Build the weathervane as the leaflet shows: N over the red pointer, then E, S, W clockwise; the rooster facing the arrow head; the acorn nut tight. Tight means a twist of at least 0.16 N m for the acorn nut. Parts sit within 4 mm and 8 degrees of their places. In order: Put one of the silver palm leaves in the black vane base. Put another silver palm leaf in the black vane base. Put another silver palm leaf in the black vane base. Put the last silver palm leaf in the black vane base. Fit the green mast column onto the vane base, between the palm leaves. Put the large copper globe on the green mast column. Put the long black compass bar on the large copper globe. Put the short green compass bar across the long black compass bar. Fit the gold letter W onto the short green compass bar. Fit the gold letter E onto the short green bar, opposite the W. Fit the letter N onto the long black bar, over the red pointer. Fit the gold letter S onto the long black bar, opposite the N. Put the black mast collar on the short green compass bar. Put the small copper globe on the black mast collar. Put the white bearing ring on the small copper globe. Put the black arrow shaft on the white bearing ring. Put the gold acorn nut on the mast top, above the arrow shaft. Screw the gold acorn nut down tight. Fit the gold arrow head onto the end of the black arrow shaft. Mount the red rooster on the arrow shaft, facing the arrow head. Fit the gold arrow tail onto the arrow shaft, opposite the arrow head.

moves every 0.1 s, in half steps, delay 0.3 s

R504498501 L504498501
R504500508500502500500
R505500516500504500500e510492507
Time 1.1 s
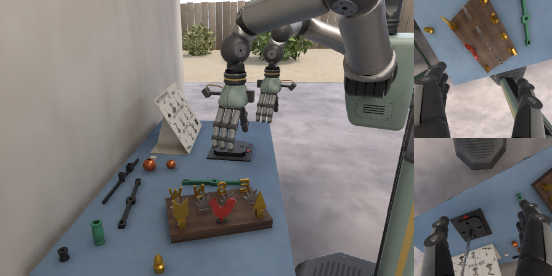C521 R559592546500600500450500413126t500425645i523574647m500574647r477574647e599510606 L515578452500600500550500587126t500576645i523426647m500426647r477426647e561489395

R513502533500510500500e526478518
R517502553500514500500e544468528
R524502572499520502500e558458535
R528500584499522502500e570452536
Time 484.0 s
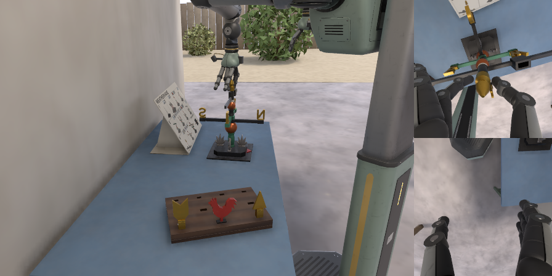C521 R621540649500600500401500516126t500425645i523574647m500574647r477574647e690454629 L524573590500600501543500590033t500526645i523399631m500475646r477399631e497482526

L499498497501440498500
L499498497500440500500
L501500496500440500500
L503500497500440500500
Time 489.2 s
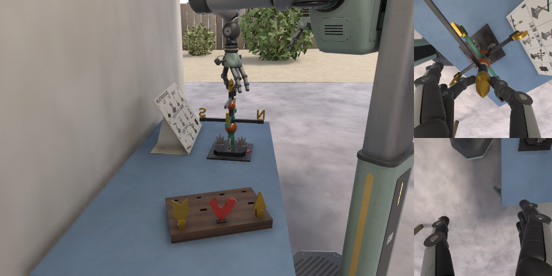C521 R621540649500600500401500516126t500425645i523574647m500574647r477574647e690454629 L524573590501600500452500588022t500520645i523422645m500481646r477423645e496485525

L499498496500578500500
L499498496500576500500
L499498496500578500500
L499498497500578500500
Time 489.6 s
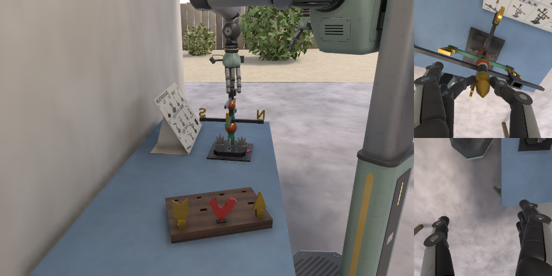C521 R621540649500600500401500517126t500425645i523574647m500574647r477574647e690454629 L524573590500600500509500600022t500520645i523422645m500481646r477423645e497483525

L501498498502580501500
L499498496502580501500
L499498496500578500500
L499498497500578500500
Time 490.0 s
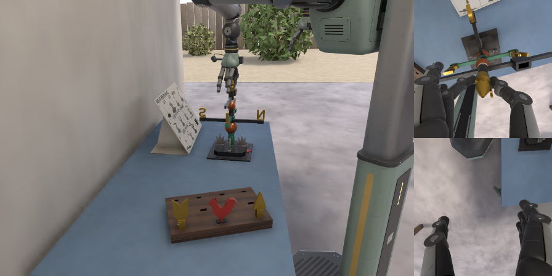C521 R621540649500600500401500516126t500425645i523574647m500574647r477574647e690454629 L524573590500600500564500577022t500520645i523422645m500481646r477423645e497480526

L501498498502578501500
L501498496502578501500
L499498496500578500500
L499498497500578500500
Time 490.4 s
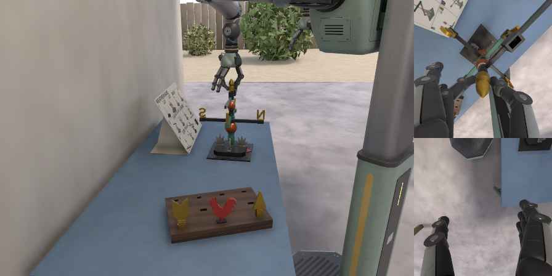C521 R621540649500600500401500516126t500425645i523574647m500574647r477574647e690454629 L524573590500600501596500528022t500520645i523422645m500481646r477423645e497477526

L499498497500572500500
L499498497502544501500
hold
hold
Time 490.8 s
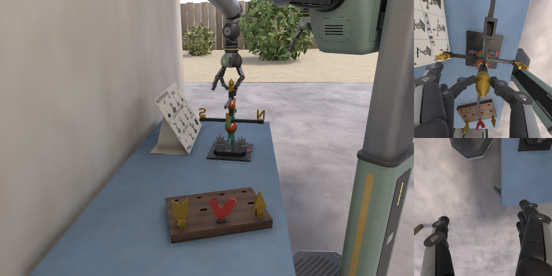C521 R621540649500600500401500516126t500425645i523574647m500574647r477574647e690454629 L524573590500600501596500472022t500520645i523422645m500481646r477423645e498473527

L499498497500500500500i500501500
Lt500496499m500505498
Lt500501500i500499500m500500501
Li500499500m500499500
Lm500499500
Lt500501500
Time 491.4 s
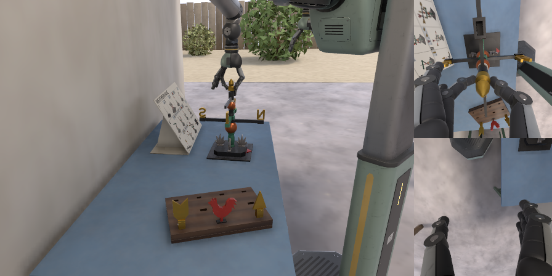C521 R621540649500600500401500516126t500425645i523574647m500574647r477574647e690454629 L524573591500600501594500465025t500522645i523421645m500480647r477423645e498473527

L501500496m500498500
Lt500503500m500497500
hold
Li500495497r500494497
Li500487493m500499500r500485492
Lt500501500i500486492m500499500r500483491
Li500487492r500484490
Lr500489492
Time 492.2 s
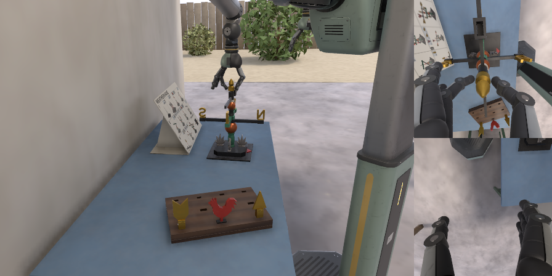C521 R621540649500600500401500516126t500425645i523574647m500574647r477574647e690454629 L524573591500600501594500465031t500525645i523416643m500476647r477417642e498473527

Li500495496r500493494
Li500494495r500496496
Li500494494
Lr500496496
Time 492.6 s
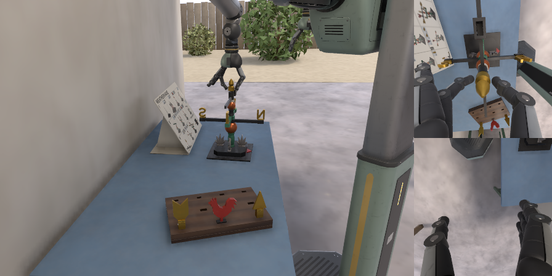C521 R621540649500600500401500516126t500425645i523574647m500574647r477574647e690454629 L524573590500600501594500465032t500526645i523404635m500476647r477400632e498473527

Li500497497r500498498
hold
hold
L499498496500494500500r500498498
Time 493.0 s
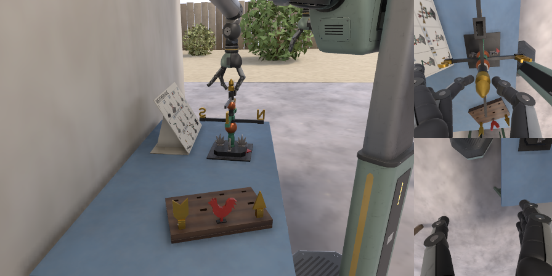C521 R621540649500600500401500516126t500425645i523574647m500574647r477574647e690454629 L524573590500600501594500465032t500526645i523398629m500476647r477402633e498473527

L499498496500472500500
L499498497500450500500r500498498
L499498497500440500500r500497497
L501500496500438500500
L501500496500440500500
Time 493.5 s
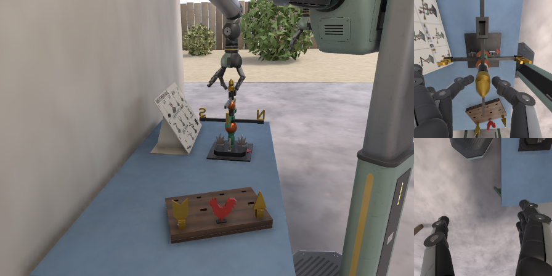C521 R621540649500600500401500516126t500425645i523574647m500574647r477574647e690454629 L524573590500600501598500479032t500526645i523397629m500476647r477404635e498474526

L499498497500440500500r500495496
L499498497501438498500
L501498496501438498500
L501498496500440500500r500496496
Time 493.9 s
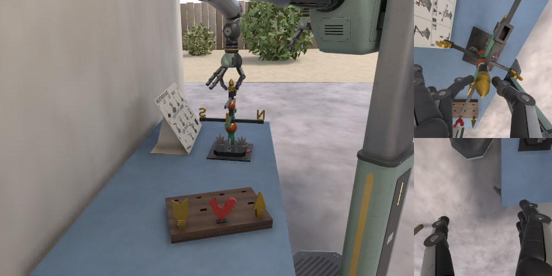C521 R621540649500600500401500516126t500425645i523574647m500574647r477574647e690454629 L524573590500600501598500519032t500526645i523397629m500476647r477405636e497476526

L501500496500440500500r500496497
L501500498500440500500
L499498497500440500500
L501498496500440500500
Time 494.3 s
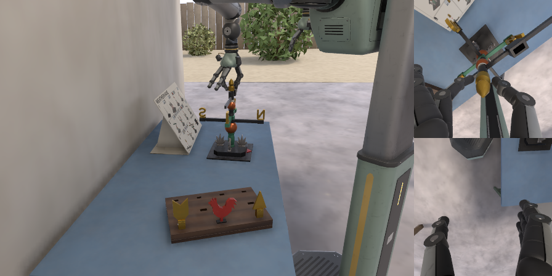C521 R621540649500600500401500516126t500425645i523574647m500574647r477574647e690454629 L524573590500600500575500566032t500526645i523397629m500476647r477401632e497480526

L501498496500440500500
L499498497500440500500
L499498497500440500500
L499500496500438500500
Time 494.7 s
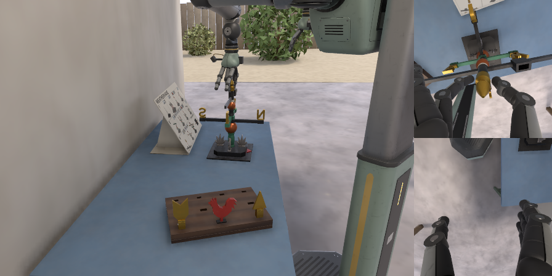C521 R621540649500600500401500516126t500425645i523574647m500574647r477574647e690454629 L524573590500600500538500593032t500526645i523397629m500476647r477398629e497483526

L499498496500438500500
L501498498500440500500
L501500498500440500500
L501500496500438500500
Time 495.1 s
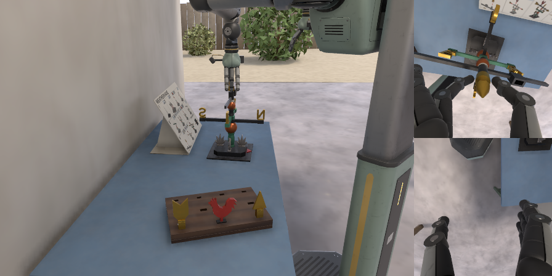C521 R621540649500600500401500516126t500425645i523574647m500574647r477574647e690454629 L524573590500600500492500600032t500526645i523397629m500476647r477398629e496486525

L501498496500440500500
L501498496500438500500
L499498496500440500500
L499498496500440500500
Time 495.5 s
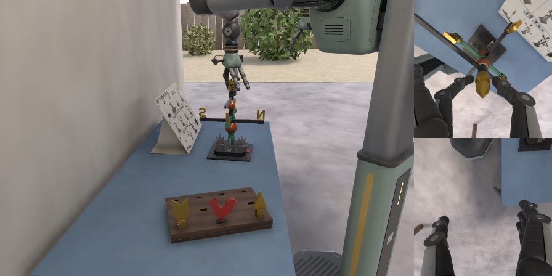C521 R621540649500600500401500516126t500425645i523574647m500574647r477574647e690454629 L524573590500600500448500585032t500526645i523397629m500476647r477397629e497488525

L499498497501440498500
L501500498501446498500
L499500496500468500500
hold
